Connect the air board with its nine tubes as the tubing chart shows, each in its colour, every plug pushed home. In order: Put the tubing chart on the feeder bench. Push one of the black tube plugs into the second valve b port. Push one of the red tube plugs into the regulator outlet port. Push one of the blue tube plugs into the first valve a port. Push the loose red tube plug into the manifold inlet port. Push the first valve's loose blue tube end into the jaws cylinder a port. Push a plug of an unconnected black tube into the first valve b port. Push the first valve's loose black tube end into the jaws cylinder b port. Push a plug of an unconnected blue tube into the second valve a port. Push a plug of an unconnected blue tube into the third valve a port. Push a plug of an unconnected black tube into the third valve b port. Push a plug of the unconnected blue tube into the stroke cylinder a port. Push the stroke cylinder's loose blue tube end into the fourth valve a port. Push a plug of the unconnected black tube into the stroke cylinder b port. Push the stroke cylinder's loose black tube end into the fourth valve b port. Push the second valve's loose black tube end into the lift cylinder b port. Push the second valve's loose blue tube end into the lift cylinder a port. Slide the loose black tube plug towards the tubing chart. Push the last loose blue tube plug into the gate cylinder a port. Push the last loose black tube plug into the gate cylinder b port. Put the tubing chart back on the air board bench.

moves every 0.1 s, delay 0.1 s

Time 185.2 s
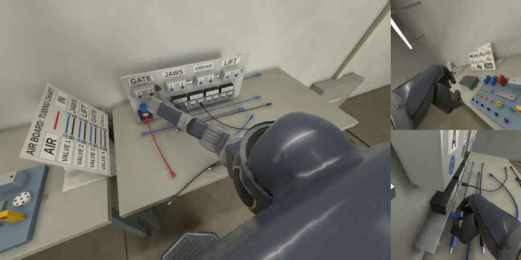C550 R478651409483587546594500533001t516535605i519557607m506545563r490543556l478542551e521606327 L350575242444582514580557481009t518470606i518436608m507457575r490460566l478461560e406611185 E458550

hold
hold
Rt503516491i503484490
Rt501506497i501494497
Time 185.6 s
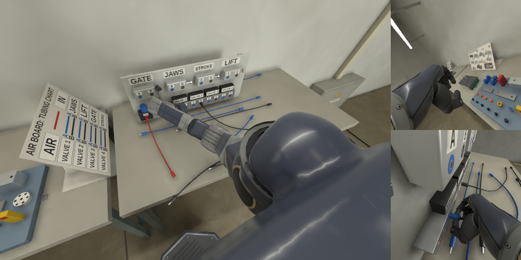C550 R478651409483587546594500533001t516535606i519557607m506545563r490543556l478542551e522606327 L350575242444582514580557481009t518470606i518436608m507457575r490460566l478461560e407612184 E458550

Rt500499500i500501500
Rt500498500i500502500
Rt500496500i500503499
Rt500496500i500503499
Rt500496500
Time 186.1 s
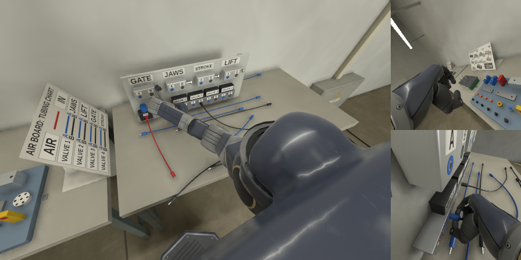C550 R478651409484587546594500533007t516531606i519560607m506545563r490543556l478542551e522606327 L350575242444582514580557481009t518470606i518436608m507457575r490460566l478461560e406612184 E458550

hold
Rt500499499
Rt500501500i499502501m500499504r500499502l500499501
R501497498t501502500m500499506r500500504l501498505
R503488494t501501501r500499504l500499503
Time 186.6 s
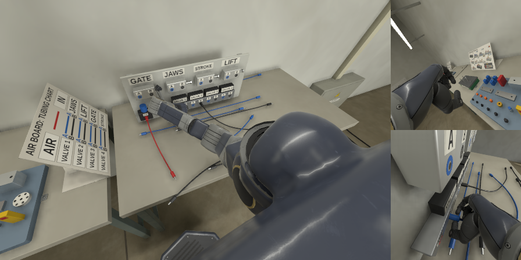C550 R478651409483587546594500533010t516529606i518563608m506544565r490542557l478542552e522606327 L350575242444582514580557481009t518470606i518436608m507457575r490460566l478461560e406612184 E458550

R505477489500499500500m500500506r501497505l501498505e511500502
R509470486500495499500m500500506r501497504l500500503
R513468485501490499500r500499504
R515472487502486499500r500501503l500500502
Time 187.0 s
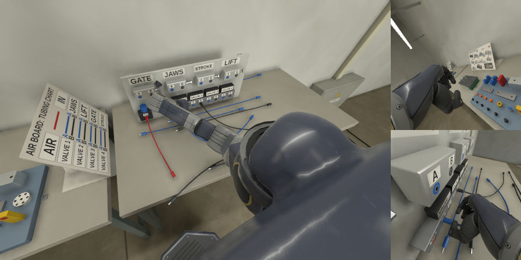C550 R481641404482587545592499539010t517529606i518564608m506544572r491540563l478540557e527607326 L350575242444582514580557481009t518470606i518436608m507457575r490460566l478461560e407612184 E458550

R515476489503483499500m500500501r500500502
R515478491503481499500r500500502
R515478491502481499500l500499501e531506488
R515479492502482499500e529504489
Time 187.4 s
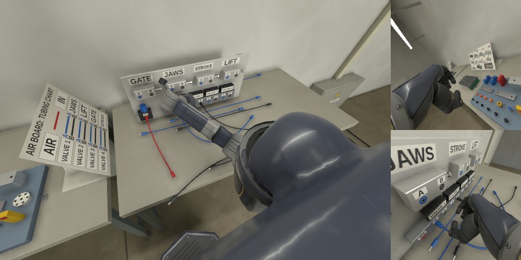C550 R487630400471586542579496562010t517529606i518564608m506544574r490540566l478540559e541613321 L350575242444582514580557481009t518470606i518436608m507457575r490460566l478461560e406612184 E458550

R515479492503482499500e527504487
R515479491503481499500e526503486
R515478491503481499500l501500500
R515479492502482499500
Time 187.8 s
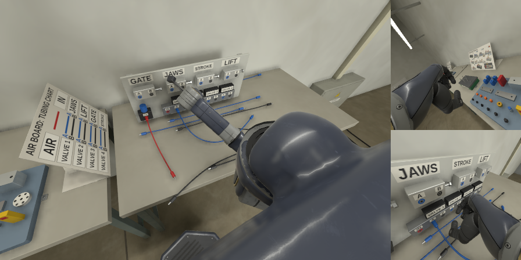C550 R493620396461585536558492581010t517529606i518564608m506544574r490540566l478539559e554614315 L350575242444582514580557481009t518470606i518436608m507457575r490460566l478461560e406612184 E458550

R515479492502482499500
R515478492503481499500
R515478492503481499500e524493492
R515479492502482499500e524490494
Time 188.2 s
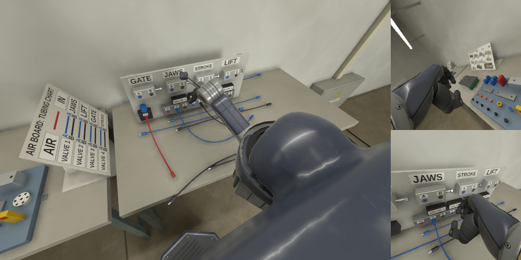C550 R499611392454584527532487594010t517529606i518564608m506544574r490540566l479539559e564614309 L350575242444582514580557481009t518470606i518436608m507457575r490460566l478461560e406612185 E458550

R514479491502482499500e522489495
R514478492503481499500e521488496
R514478492503481499500e520486498
R514478492502482499500
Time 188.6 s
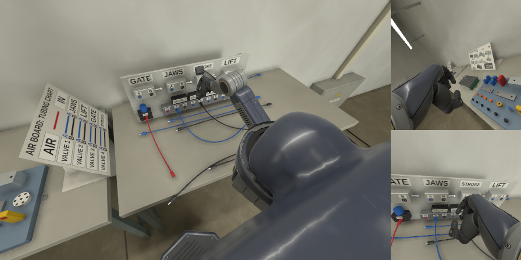C550 R505601388449585517504483598010t517529606i518564608m506544574r490540566l479539559e574609307 L350575242444582514580557481009t518470606i518436608m507457575r490460566l478461560e406611185 E458550

R514478492502481499500
R514477491502481500500
R514477491502481500500
R514478492502481499500
